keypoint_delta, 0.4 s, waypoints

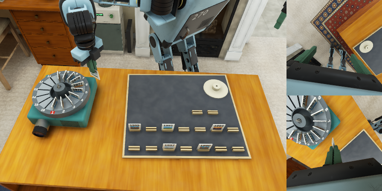R -197 612 595, 1 100 0, 58 -1 82, 2. L 605 534 802, 0 100 0, -83 0 -56, 110. Base. Camera 818, 0 80 60, 100 0 0

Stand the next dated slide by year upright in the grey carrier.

R351497522499500505498500494 L500500500 B500500500
